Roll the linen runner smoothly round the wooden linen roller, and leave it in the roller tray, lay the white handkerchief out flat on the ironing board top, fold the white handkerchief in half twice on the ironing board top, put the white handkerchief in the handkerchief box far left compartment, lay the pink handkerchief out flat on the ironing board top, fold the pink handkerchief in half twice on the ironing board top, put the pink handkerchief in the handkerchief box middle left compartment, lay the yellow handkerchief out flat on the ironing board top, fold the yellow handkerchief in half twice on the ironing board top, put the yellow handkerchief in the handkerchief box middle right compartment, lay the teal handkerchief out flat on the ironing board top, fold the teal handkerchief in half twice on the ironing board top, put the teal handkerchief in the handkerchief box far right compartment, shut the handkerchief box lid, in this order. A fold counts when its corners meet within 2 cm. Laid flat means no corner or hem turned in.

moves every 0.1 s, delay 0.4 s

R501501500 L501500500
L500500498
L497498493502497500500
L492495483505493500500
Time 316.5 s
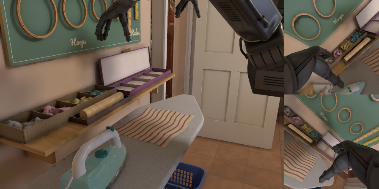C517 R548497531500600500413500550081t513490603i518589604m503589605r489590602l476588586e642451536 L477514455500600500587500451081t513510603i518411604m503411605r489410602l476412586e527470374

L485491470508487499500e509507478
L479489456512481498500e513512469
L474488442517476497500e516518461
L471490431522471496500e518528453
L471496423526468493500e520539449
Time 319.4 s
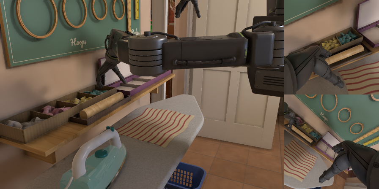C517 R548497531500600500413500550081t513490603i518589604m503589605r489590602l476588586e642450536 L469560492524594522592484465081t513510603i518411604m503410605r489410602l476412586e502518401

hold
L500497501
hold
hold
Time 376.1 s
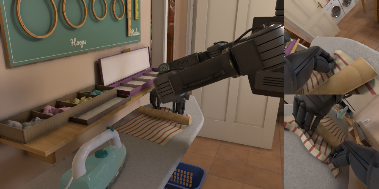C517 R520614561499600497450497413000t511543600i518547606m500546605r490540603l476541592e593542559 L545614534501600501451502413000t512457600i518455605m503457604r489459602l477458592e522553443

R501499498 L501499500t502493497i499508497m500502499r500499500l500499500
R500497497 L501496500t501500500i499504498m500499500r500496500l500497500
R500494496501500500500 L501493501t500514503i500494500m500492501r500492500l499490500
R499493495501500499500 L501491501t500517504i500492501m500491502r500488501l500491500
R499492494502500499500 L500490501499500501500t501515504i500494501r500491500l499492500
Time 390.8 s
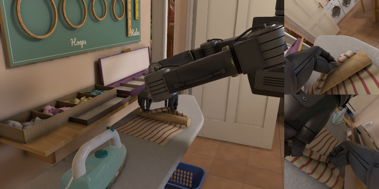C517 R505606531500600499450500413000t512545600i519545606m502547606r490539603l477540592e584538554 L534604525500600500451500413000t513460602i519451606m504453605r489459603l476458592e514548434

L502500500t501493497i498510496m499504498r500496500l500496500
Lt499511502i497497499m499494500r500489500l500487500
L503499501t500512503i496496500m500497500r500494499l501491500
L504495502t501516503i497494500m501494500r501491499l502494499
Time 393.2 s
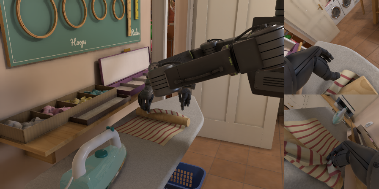C517 R505606531500600500450500413000t513549599i519544606m503540603r490538603l477540592e583538554 L550601530500600500451500413044t513489605i517432605m503433605r490432602l477430592e517546440

L497514501488500508500t500501500i500501500m500501500l500501500
L498513501491500506500e513504515
L500513500e511509508
L500514499
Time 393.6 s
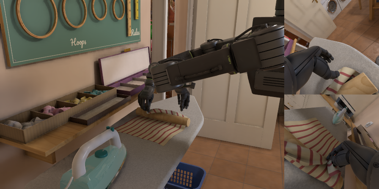C517 R505606531500600500450500413000t513549599i519544606m503540603r490538603l477540592e583538554 L548604531493599489451487414038t513485605i517435605m503435605r490434602l477432592e519545445

L500514498
L500514499
L500513499
hold
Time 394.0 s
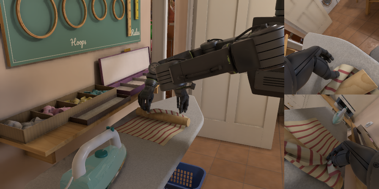C517 R505606531500600500450500413000t513549599i519544606m503540603r490538603l477540592e583538554 L547608531488597480452476416037t512485605i517436605m503435605r490435602l477433592e523545450

L501506499
hold
hold
hold
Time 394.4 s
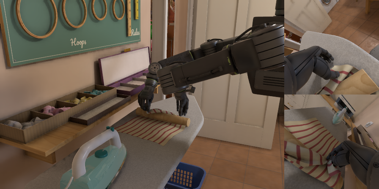C517 R505606531500600500450500413000t513549599i519544606m503540603r490538603l477540592e583537554 L547612531488597479452476416037t512486605i517436605m503435605r490435602l477433592e524548451

hold
L499501498t500497500i500502500m500501500r500506500l500505500
L498502497t501487498i500507499m500504499r500507500l500507500e501505498
L498503496t500495500i500505500m500505500r500504500l500503500e501506497
L498503496t500497500i500502500m500502500r500504500l500504500e500506497
L499503496499499500500t501488497i500507499m500504499r500504500l500505500
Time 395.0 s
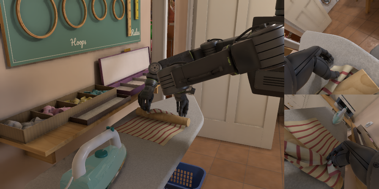C517 R505606531500600500450500413000t513549599i519544606m503540603r490538603l477540592e583537554 L547613531487597480452476416037t512486605i517436605m503435605r490435602l477433592e525548451

L499502496t500497500i500504500m500504500r500505500
L499501496t500498500i500504500m500504500r500505500l500505500
L499501496500500500500t499502502i500503501m500506501r500505500l500506500
L499500497t499499501i500504500r500505500l500506500
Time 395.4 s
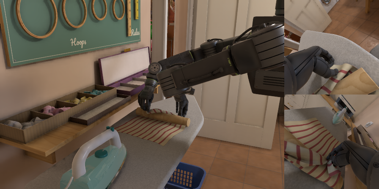C517 R505606531500600500450500413000t513549599i519544606m503540603r490538603l477540592e583537554 L547613530488597480452476416026t513479604i517441605m503440605r490441602l477438592e525550450

L499500497t500497500i500504500m500505500
Lt500494498i500503499m500502499r500504500l500504500
Lt502481493i500510497m500505498r500504500
Lt504471485i500516493m500508496l500503500
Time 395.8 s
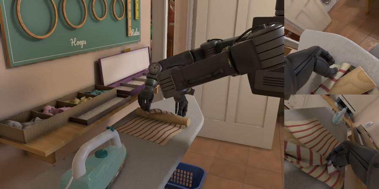C517 R505606531500600500450500413000t513549599i519544606m503540603r490538603l477540592e583538554 L546614529488597479453475415016t513474604i517446605m503445605r490448602l476446592e524550449

Lt504475487
Lt499508505i500499502m500501502r500505500l501505500
L500500499t500510506i499500502m500500503r500505500l501506500
Lt500507505i499502501m500501502r500506500l500506500
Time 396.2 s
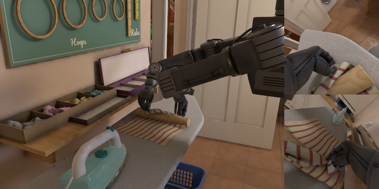C517 R505606531500600500450500413000t513549599i519544606m503540603r490538603l477540592e583538554 L546614529488597479452476416004t513467603i517452604m503449605r490452602l476451592e524550448

Lt500499502i499505500m500504501r500505500l500505500
Li500505500m500505500
Lt500494500i500506499m500505500
Lm500504499
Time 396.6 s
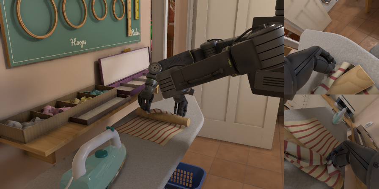C517 R505606531500600500450500413000t513549599i519544606m503540603r490538603l477540592e583538554 L546614529488597479452476416000t512463603i518453605m503453605r490457603l477455592e524550448

Lt502482494i499511496m501506498
Lt504469485i497517492m501509495
Lt506460476i496522488m501512493
hold
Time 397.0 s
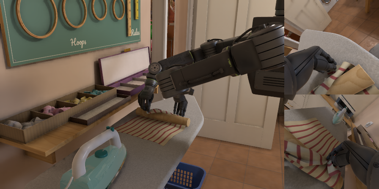C517 R505606531500600500450500413000t513549599i519544606m503540603r490538603l477540592e583538554 L545613529488597479452476416000t512464606i518456606m503458606r490461603l477460592e524550448

Lt507468479i496520489m502511494
hold
hold
hold
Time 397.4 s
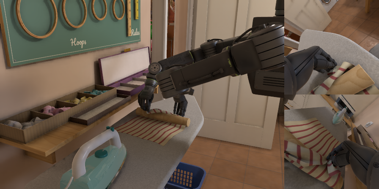C517 R505606531500600500450500413000t513549599i519544606m503540603r490538603l477540592e583538554 L545613529488597479452476416000t511456603i519459605m502460605r490462603l477460592e524550448

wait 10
R504494502 L502494498503500498500t506473483i497518490m501509494r500499500l500499500
R506488506 L504487498505500497500t503486493i498511495m500505497l500498500
R509485510 L505481499508500496500t501507501i499498500m500495500r500493499l499491501
R510485513 L506479500508500495500t501509502m500497500r500496500l499495500
R512488516 L508479501508500495500t502514502i501493500m501492500r500492500l500493500
R512491519 L509479503508500495500t502510502i500498500m501497500r500498500l501499499
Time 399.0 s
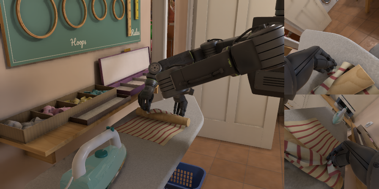C517 R505606531500600500450500413000t513549599i519544606m503540603r490538603l477540592e584537554 L546613529488597479452476415000t512454603i519459605m503461605r490461603l477460592e524550448

R513493521 L511480504508500495500t501515503i500492501m500492501r500494500l501495499
R513494522 L512481505508500496500t501512504i500496501m500495502r500498500l500498500
R514496521 L513484506508500496500t501518504i500491501m500489502r500493500l500494500
R513498521 L512488507507500496500t501509502i500498500m500496501r500498500l500498500
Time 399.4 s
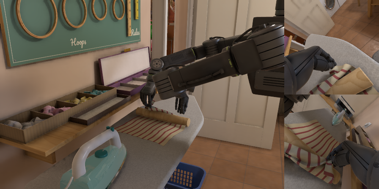C517 R508602535500600500450500413000t513549599i519544606m503540603r490538603l477540592e587535558 L547607529493599487451485414000t511456602i518458605m503458605r490456602l476454592e521550444

R512501520 L512493508505500497500t500509500i500494500m500493500r500494500l500494500
R511504520e506499504 L511497509503500498500t500502500i500499500m500499500r500499500l500498500
R510510520 L511499509t500506500i500494500m500494500r500494500l500493500
R510515520 L510500509t500502500i500498500m500499500r500498500l500498500
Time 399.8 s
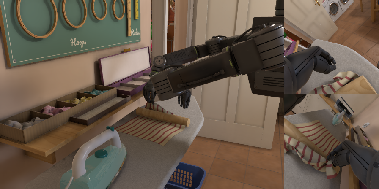C517 R511599542500600500450499413000t513549599i519544606m503540603r490538603l477540592e591534561 L551601531497600495451495413004t512468604i518451606m503452606r490451602l477449592e520550442

R510519520 L509501508t500507500i500493500m500493500r500493500l500493500
R510520518 L507501507t500511500i500490500m500490500r500490500l500490500
R509519516 L505501505t500515500i500485500m500485500r500485500l500488500
R509518513 L503501504r500489500l501492500
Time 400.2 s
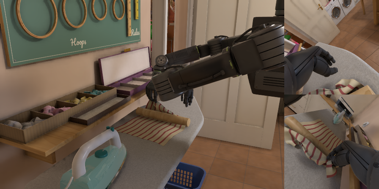C517 R515600548500600499450499413000t513549599i519544606m503540603r490538603l477540592e594534562 L554599534500600500451500413015t513475605i518447606m503447606r489446602l477445592e521550444

R508516511 L502502503l501495500
R508516510 L502503502l500496500
R506515509 L502503501
R505515507 L502503501
